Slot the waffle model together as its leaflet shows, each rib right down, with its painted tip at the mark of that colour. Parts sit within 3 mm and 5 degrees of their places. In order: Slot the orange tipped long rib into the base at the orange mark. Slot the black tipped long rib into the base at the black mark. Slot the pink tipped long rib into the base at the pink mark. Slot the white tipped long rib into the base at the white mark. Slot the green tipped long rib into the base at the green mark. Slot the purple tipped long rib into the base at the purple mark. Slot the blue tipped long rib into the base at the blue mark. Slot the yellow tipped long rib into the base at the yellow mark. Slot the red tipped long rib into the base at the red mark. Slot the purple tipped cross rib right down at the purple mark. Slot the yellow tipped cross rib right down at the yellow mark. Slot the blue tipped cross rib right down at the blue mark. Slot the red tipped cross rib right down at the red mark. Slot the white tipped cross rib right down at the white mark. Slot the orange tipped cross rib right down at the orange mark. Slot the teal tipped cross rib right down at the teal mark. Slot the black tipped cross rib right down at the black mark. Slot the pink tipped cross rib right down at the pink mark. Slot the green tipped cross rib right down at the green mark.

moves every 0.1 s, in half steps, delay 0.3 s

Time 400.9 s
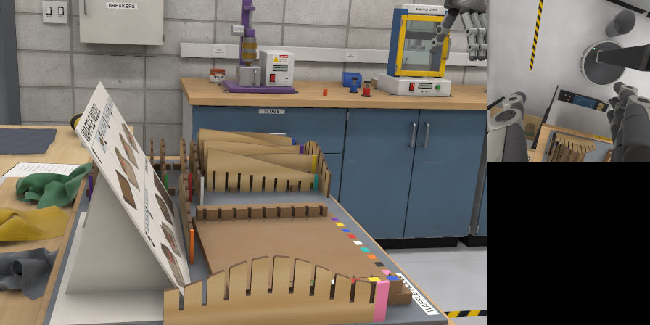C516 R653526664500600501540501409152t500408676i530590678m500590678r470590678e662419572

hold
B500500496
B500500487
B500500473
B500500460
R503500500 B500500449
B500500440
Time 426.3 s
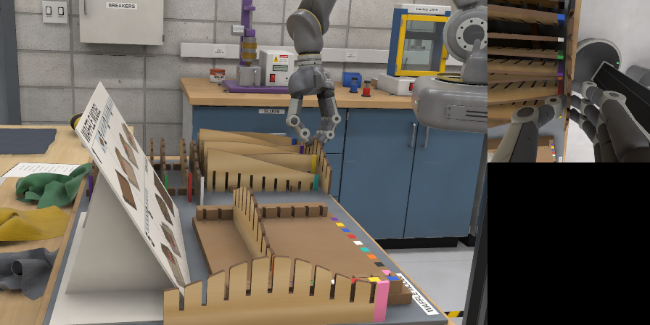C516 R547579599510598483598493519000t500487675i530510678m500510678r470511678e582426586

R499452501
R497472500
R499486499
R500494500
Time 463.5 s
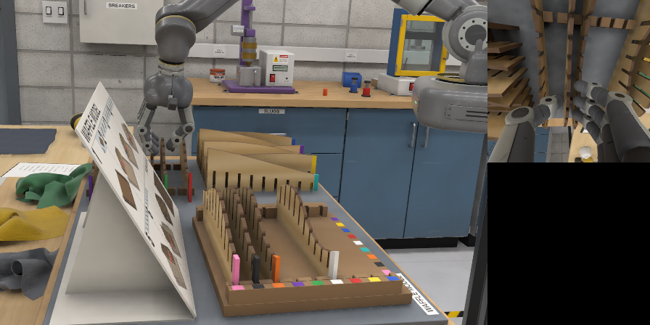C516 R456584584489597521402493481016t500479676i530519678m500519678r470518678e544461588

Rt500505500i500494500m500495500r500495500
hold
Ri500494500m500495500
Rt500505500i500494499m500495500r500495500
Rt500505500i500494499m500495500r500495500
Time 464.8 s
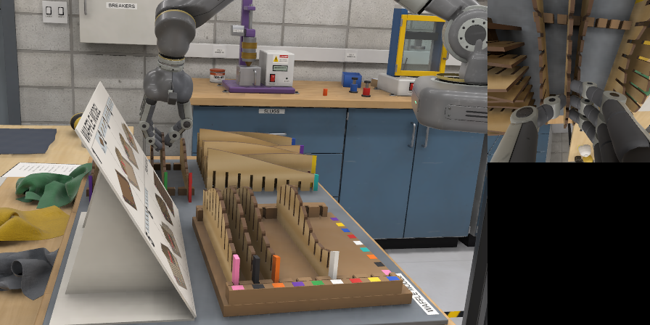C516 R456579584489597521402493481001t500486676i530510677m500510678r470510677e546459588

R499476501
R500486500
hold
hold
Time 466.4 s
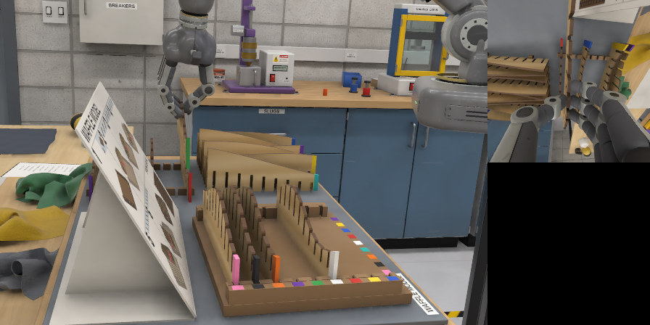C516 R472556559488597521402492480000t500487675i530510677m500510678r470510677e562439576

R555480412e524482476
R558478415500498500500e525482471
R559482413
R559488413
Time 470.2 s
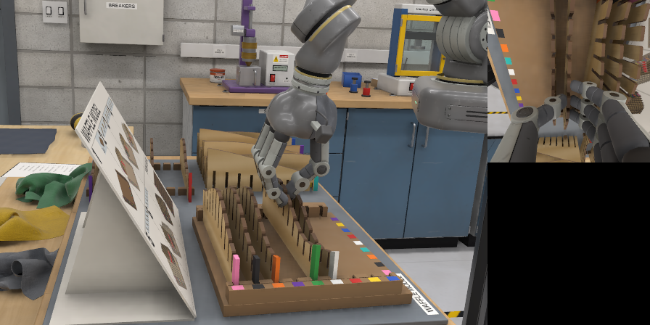C516 R523575481486598516403490477000t500487675i530510677m500510677r470510677e563444540

R500504500496500498500
hold
hold
hold
Rt500514494i500493498m500492497r500493498
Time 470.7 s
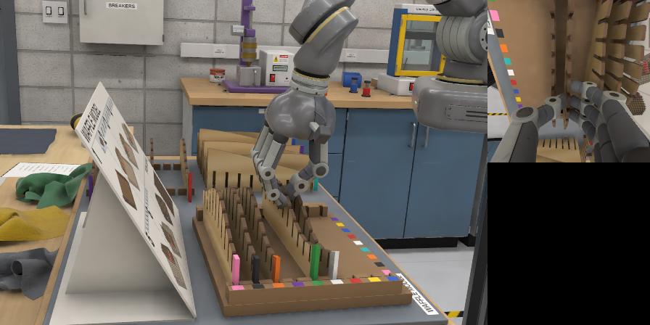C516 R522576482486598514403490477000t500487675i530510677m500510677r470510677e562444541

Rt500500499i500499500m500499500r500499500
Rt500498500i500501500m500501500r500501500
Rt500497500i500503500m500503500r500503500
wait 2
Ri500503500m500503500r500503500
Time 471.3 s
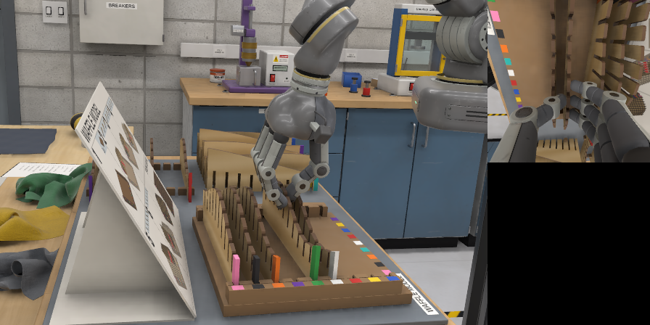C516 R523576481486598514403490477003t500484676i530511678m500511678r470511678e562444541

Rt500499500
hold
Rt500499500i500502500
Ri500501500m500501500r500501500
hold
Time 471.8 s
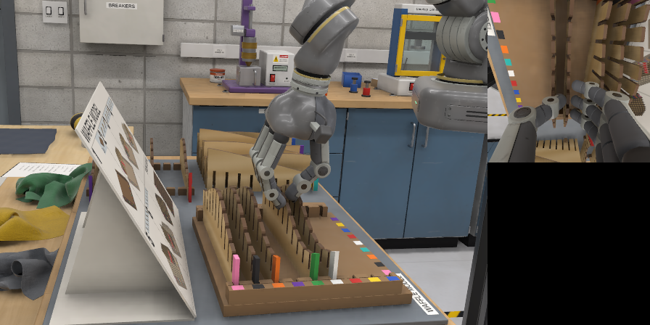C516 R523576481486598514403490477008t500483675i530514678m500514678r470515678e562444541

hold
R497476503
R490454509
R469450531t500499500
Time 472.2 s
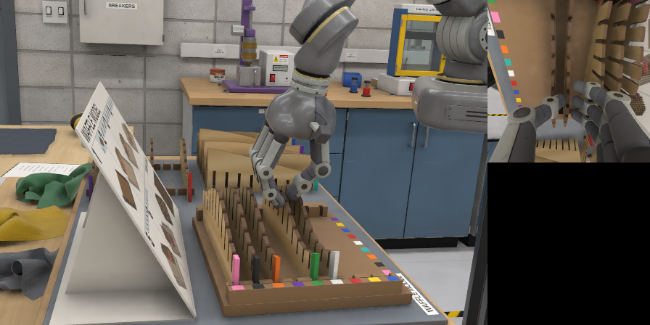C516 R523576481486598514403490477010t500482675i530516678m500516678r470516678e562444541

R445460553499500501500
R429476565500500503500
R425490569500500503500e485500543
R426496567
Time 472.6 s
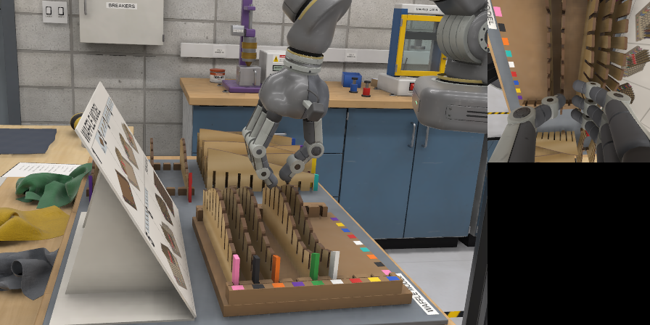C516 R516567487486598513403489477011t500482675i530516678m500516678r470516678e565439547

R426498570500500503500
R427496572498502504500
R427496572498502504500
R423496570498500504500
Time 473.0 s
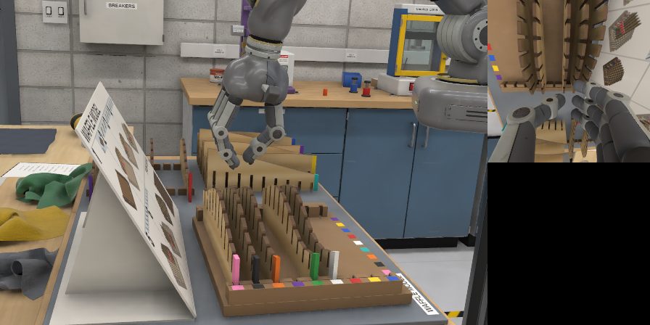C516 R499565503484598513404487477011t500482675i530516678m500516678r470516678e562440556

R420498570
R422500572500500503500
R423500570498502504500e477522537
R426500567498500504500e476524536
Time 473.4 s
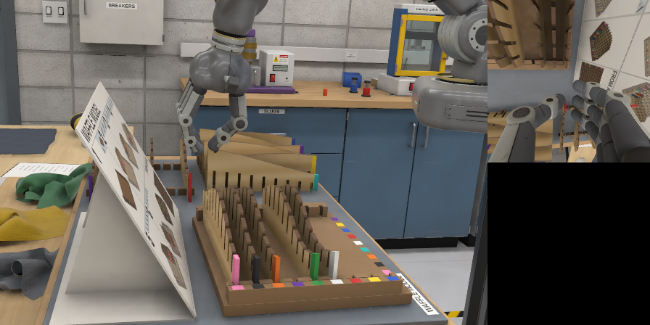C516 R484564516482598512404485477011t500482675i530516678m500516678r470516678e559441562

R426500567498500504500e476526533
R426504567
R425508569498500504500
R426510570500500506500
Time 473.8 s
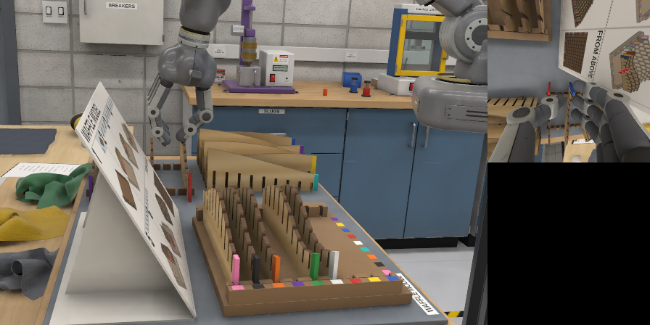C516 R465564533480597511404483478011t500482675i530516678m500516678r470516678e552448571

R425512572
R425514572498500504500
R425516569498502504500
R425514569500500506500
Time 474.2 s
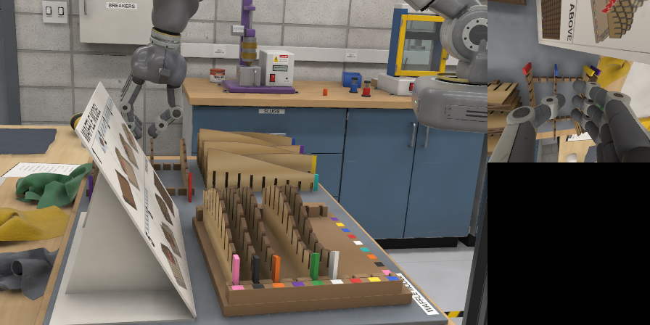C516 R448567549478597510404481478011t500482675i530516678m500516678r470516678e546457577

R426514567500500506500
R426512567
R428512563498500504500
R441514551
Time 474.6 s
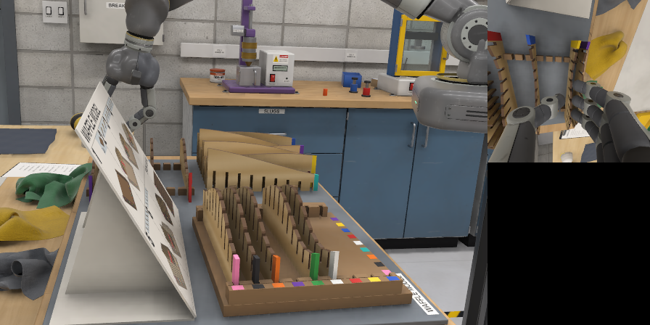C516 R434570562476597510405479479011t500482675i530516678m500516678r470516678e540466580

R457516539501500504500
R473514524
R487510512
R496504504
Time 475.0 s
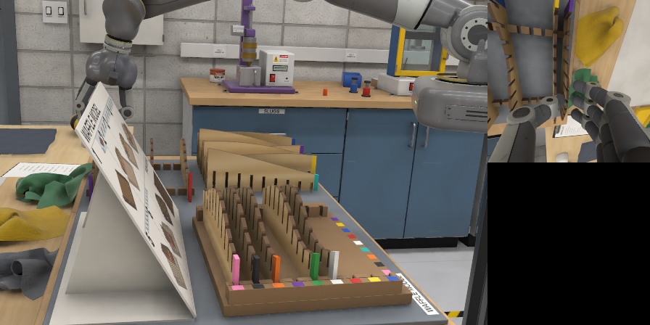C516 R420573575475596508405477479011t500482675i530516678m500516678r470516678e533483582

hold
hold
R500500500
hold
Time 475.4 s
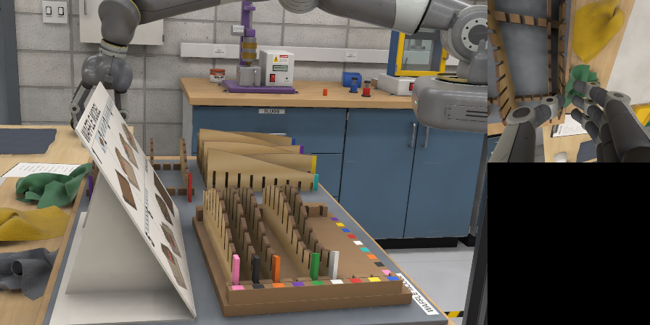C516 R417575578474596509405476479011t500482675i530516678m500516678r470516678e532490581

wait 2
R504512502498500504500
R508524503497500506500e509482530
R508530503
R503530500
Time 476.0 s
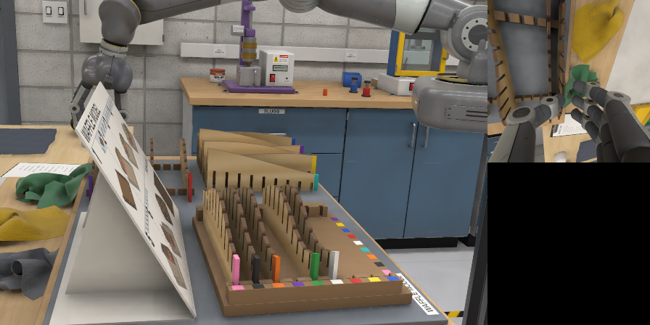C516 R417576578473596509405475479011t500482675i530516678m500516678r470516678e532488582

R500524500
R500514500
R501506501
hold
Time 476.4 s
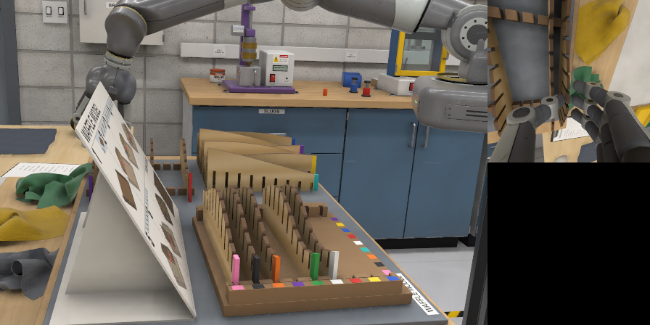C516 R418581578472596508406474479011t500482675i530516678m500516678r470516678e533488585

hold
hold
R500498500t500503500i500496500m500496500r500496500
Rt500504500r500495500
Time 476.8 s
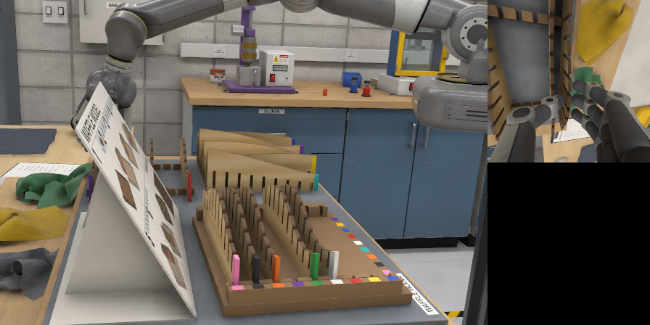C516 R418583578471595508406474479011t500482675i530516678m500516678r470516678e532489585

Ri500495500m500495500
Rt500504500i500495500m500495500r500495500
Rt500499500i500495500m500495500r500495500
Rt500501500i500499500m500499500r500499500
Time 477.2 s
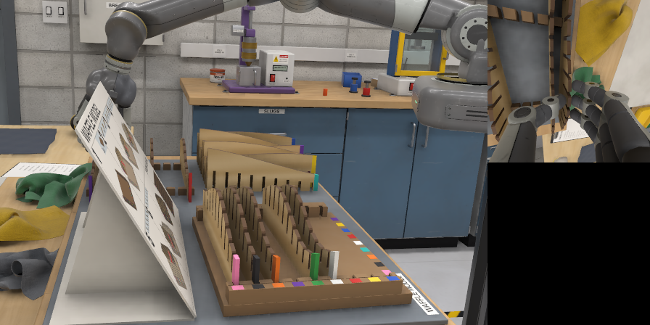C516 R418583578471595508406474479006t500484676i530513678m500513678r470513678e532489585

Rt500511495i500495497m500496497r500495497
Rt500523489i500491495m500491495r500491495
Rt500529484i500486493m500486493r500486493
R500488500t500527485
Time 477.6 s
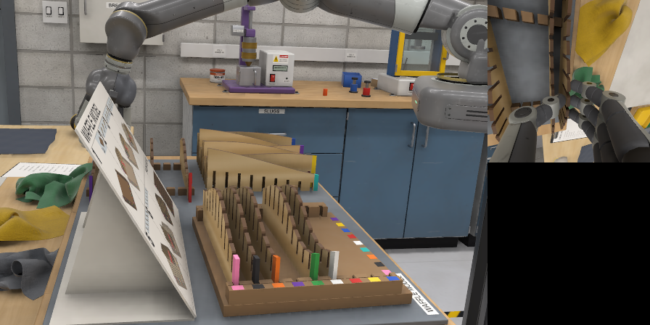C516 R418582578471595508406473479004t500483676i530510678m500510678r470510679e532489585

R500474500t500526486
R499450501
R499436501t500522488
R500438500i500487494
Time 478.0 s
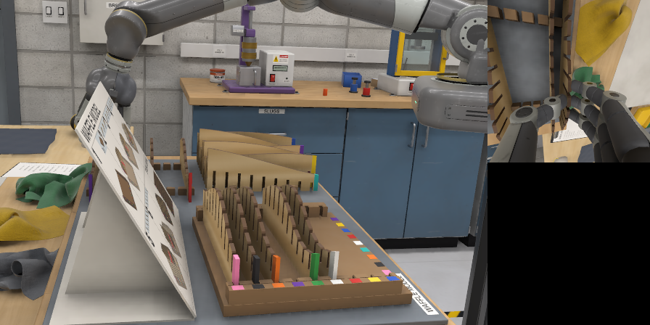C516 R418581578472596508406474479000t500487675i530510677m500510677r470510677e532489585

R501456499
R500474500
R499486499
R500494500
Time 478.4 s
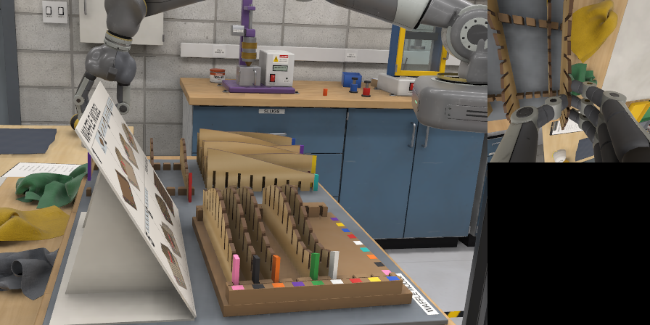C516 R418568578471595508406473479000t500488674i530510677m500510677r470510677e534482584

hold
hold
R500498500
hold
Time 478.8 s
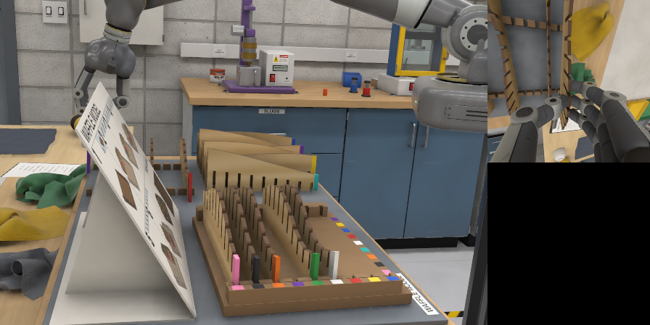C516 R418566578471595508406473479000t500488674i530510677m500510677r470510678e534482584

hold
R507476496
R513448491
R521418484
R526404481
R526396481e527442497
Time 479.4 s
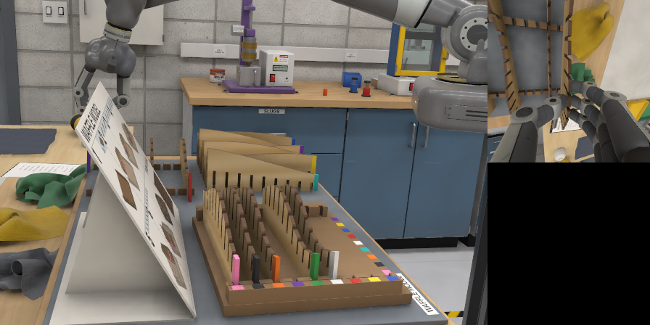C516 R418564578472596508406474479000t500488674i530510678m500511677r470511678e535480584

R525394483t500523488i500485493m500485493r500485493e524450494
R523392481e523456487
R525390477e522458483
R531398474e525456483
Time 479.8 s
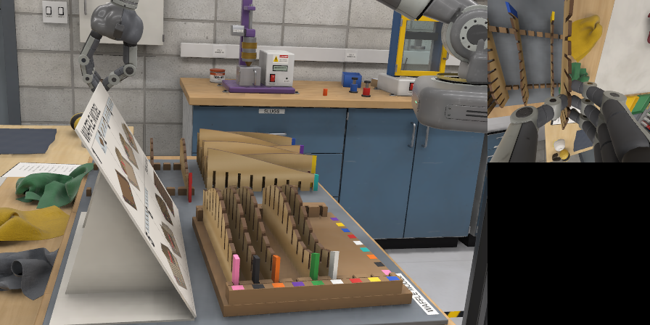C516 R423544574471595508406473479000t500488674i530511678m500511677r470511678e541467583

R541412471501500499500e532450487
R557456461
R572498451
R580520446500500497500
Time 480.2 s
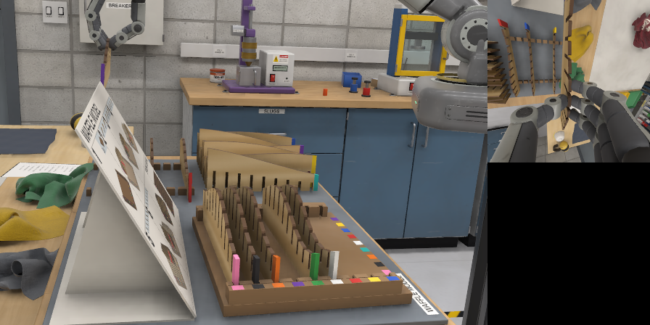C516 R429521569471595508406473479000t500488674i530510678m500511677r470511678e547456581

R583526440
R585530436500498497500
R584532434
R578530431
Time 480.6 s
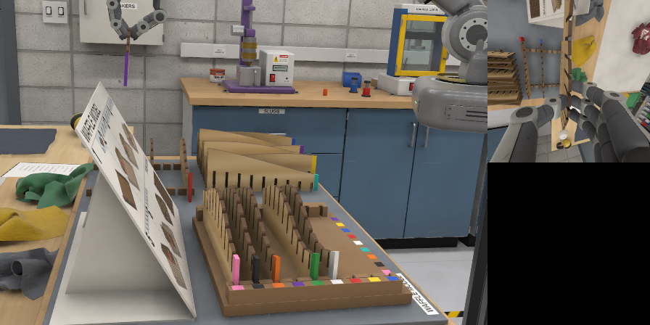C516 R446518557471595509406474479000t500488674i530510678m500511677r470511678e561439580

R575528431501500499500
R575528428e528480480
R577530427500498497500
R575530428500498497500
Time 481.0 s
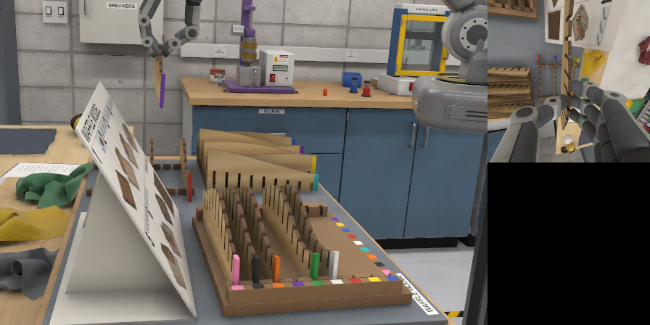C516 R464525543471595509406474478000t500488674i530510678m500511677r470511678e571431575

R574528427
R573528425501500499500
R570530425
R566532424501498499500
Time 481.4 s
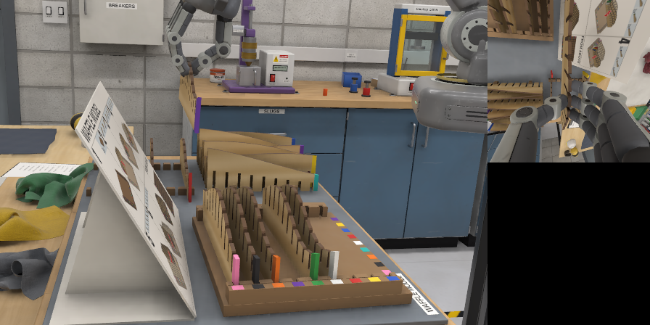C516 R479531529472596510406475477000t500488674i530510678m500511677r470511678e575428572

R564532419
R562530416500500497500t500522489i500484493r500484493
R558526415500500497500
R555528415500498497500
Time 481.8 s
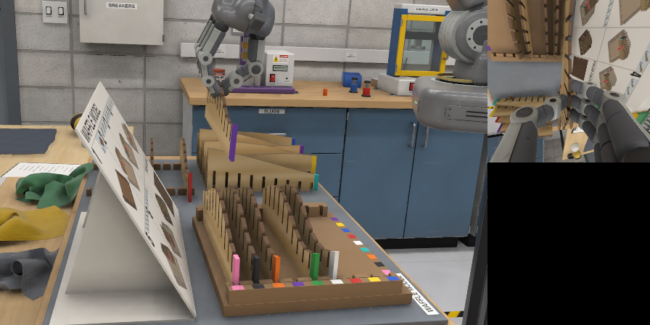C516 R494538512472595511406475476000t500488674i530510678m500511677r470511678e578427564

R556534413e479520457
R547556430e471528456
R530584453500498500500e462536456
R520588474e463536463
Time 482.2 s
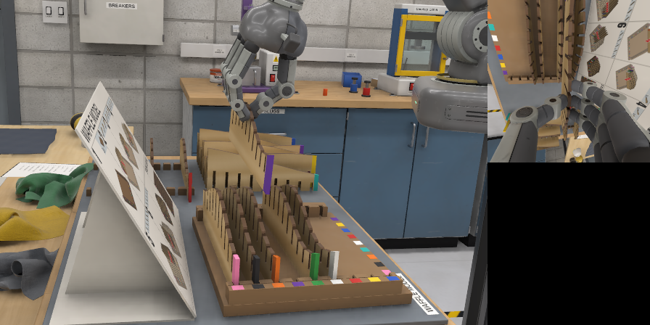C516 R507545493474596511406477475000t500488674i530510678m500510677r470510678e576429555

R512572486e473530473
R506546495e482520484
R503528497e489512491
R501514499
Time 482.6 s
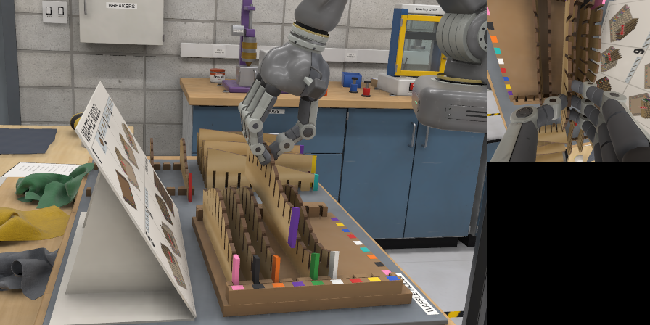C516 R515563481474596512406478475000t500488674i530510678m500510677r470510678e567438544

hold
hold
hold
hold
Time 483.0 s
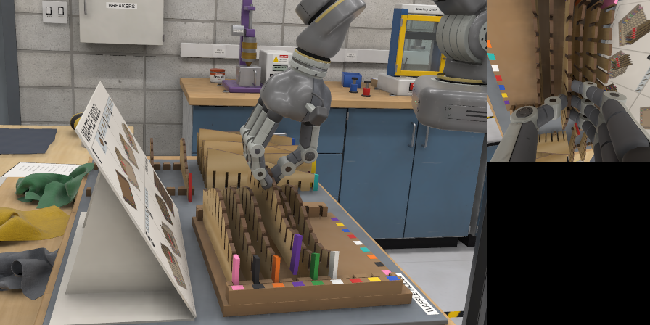C516 R516568480474596512406478474000t500488674i530510678m500510677r470510678e566440543

R497504500502502496500
R497508500503502492500
R499512499503502494500
R500512497
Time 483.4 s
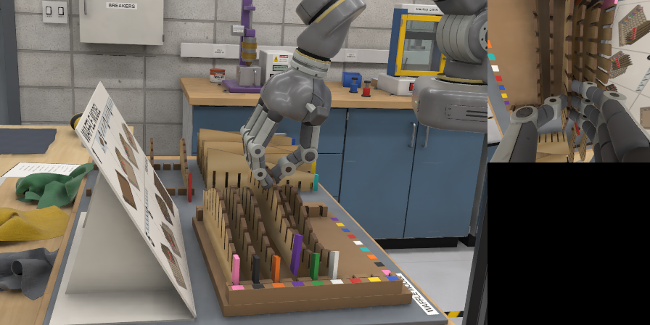C516 R516568480474596511406477474000t500488674i530510678m500510677r470510678e566440543

R503510494
R503510494497500500500
R500514500493500498500
R500516508490500498500
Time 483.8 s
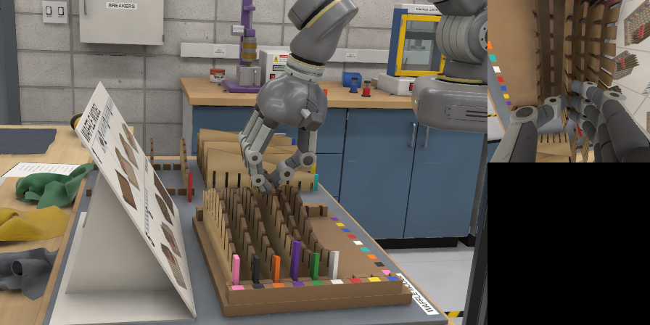C516 R516571480478597514405482476000t500488674i530510678m500510677r470510678e563443542

R501510507
R500502503
hold
hold
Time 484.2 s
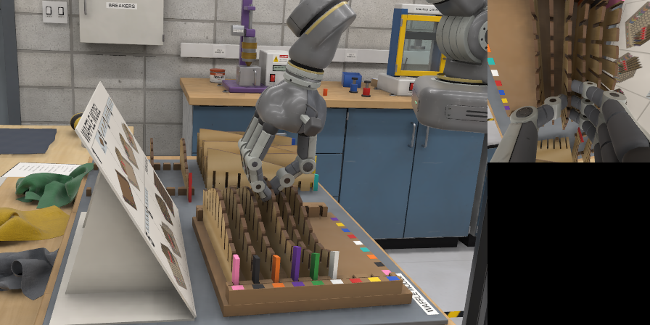C516 R516574480479597510405481476000t500487674i530510678m500510677r470510678e562443543

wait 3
Rt500511496i500492497m500492497r500492497
Rt500499500i500499500m500499500r500499500
Rt500499500i500501500m500502500r500501500
Rt500498500i500503500m500503500r500503500
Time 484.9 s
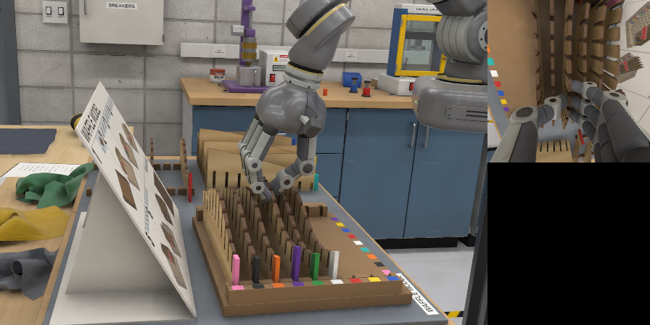C516 R516574480479597509405481476000t500487674i530510678m500510677r470510678e562443543

hold
Rt500499499
Ri500502500m500502500r500502500
Rt500499500i500502500r500502500
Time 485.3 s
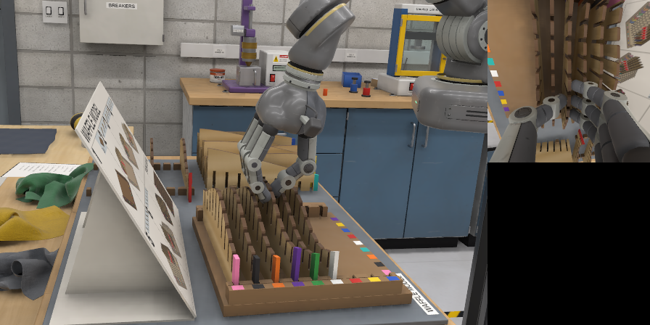C516 R516574480479597509405481476005t500485675i530513678m500513678r470513678e562443543

Rt500498501i500502500m500502500r500502500
hold
Rt500498501i500501500
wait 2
R497474503t500497501i500503500m500503500r500503500
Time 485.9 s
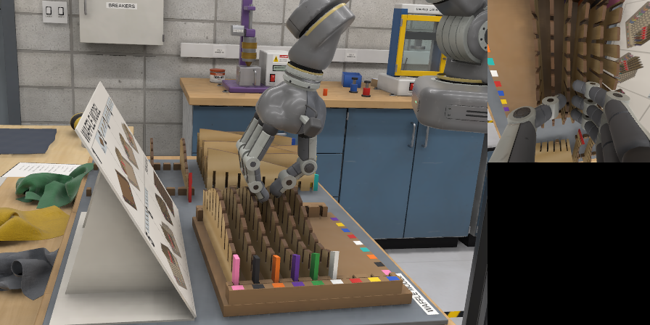C516 R516574480479597509405481476009t500483675i530515678m500515678r470515678e562443543

R490452512
R470458541500500497500
R447482570502500496500t500498500
R437500582502502496500
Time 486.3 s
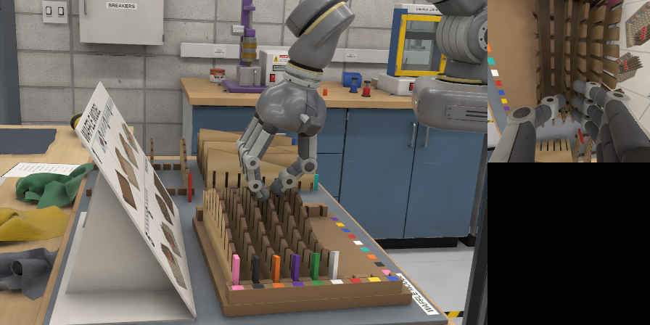C516 R516572480479597509405481476011t500482675i530516678m500516678r470516678e563442544

R438510584e479508549
R441514584501502499500
R442514585503502497500
R441514584502502496500
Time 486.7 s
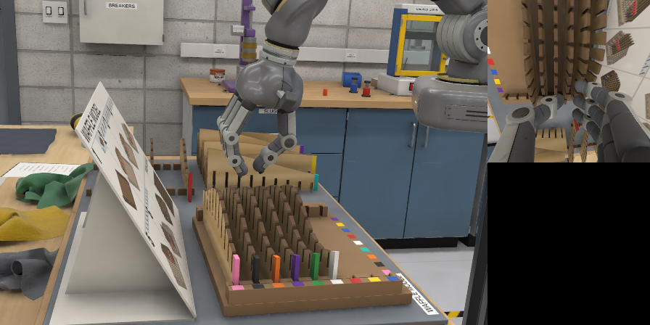C516 R506567493481598510404483477016t500480676i530518678m500519678r470519678e563439553

R441514584502502496500
R438514584
R440518582501502499500
R438518584501502499500
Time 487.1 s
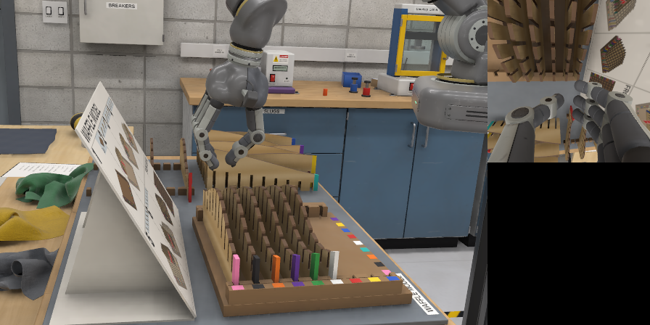C516 R493570512483598511404486478016t500479676i530519678m500519678r470519678e558442562

R438516584503502497500
R440514585e474532540
R441514584501502499500
R441518587501502499500
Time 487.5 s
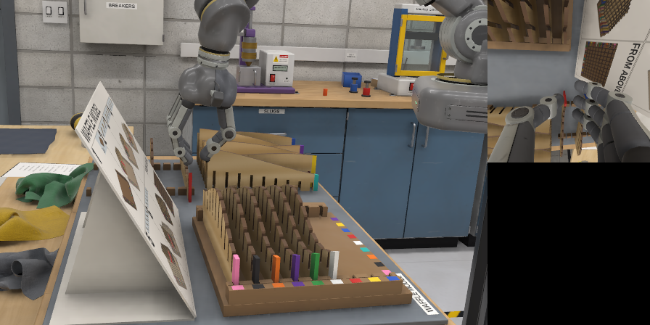C516 R479574530485598512403488479016t500479676i530519678m500519678r470519678e553447571

R442522585501500499500
R443526582501502499500
R443526577501502499500
R453528562501502499500
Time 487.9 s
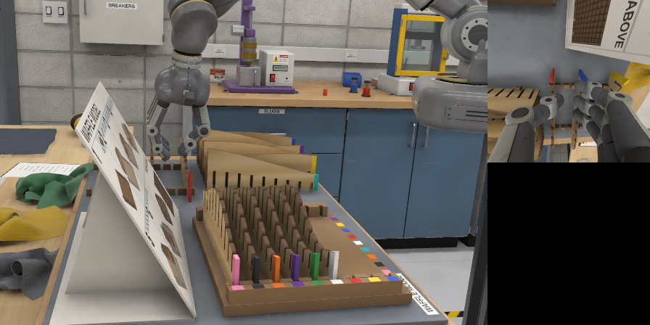C516 R464578551488598514402491480016t500479676i530519678m500519678r470519678e546457581

R470528541
R485524522
R495516510
R498508504
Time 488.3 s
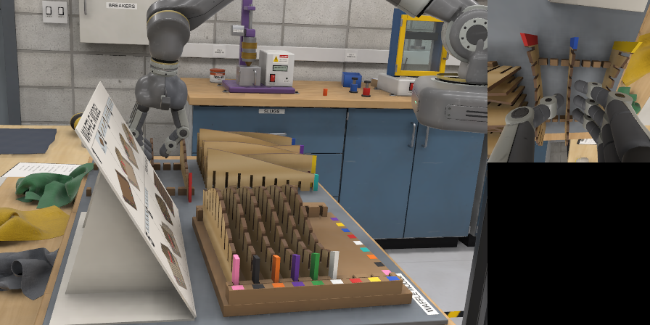C516 R453584567490598514402493481016t500479676i530519678m500519678r470519678e541467585

hold
hold
R501500499
hold
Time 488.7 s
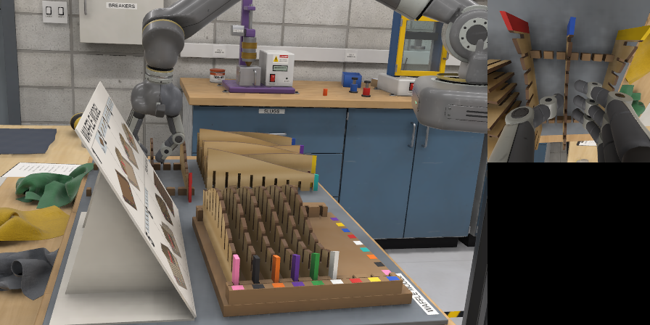C516 R452587569490598515402493481016t500479676i530519678m500519678r470519678e540469585

hold
hold
R501514501
R506530503
R504534502
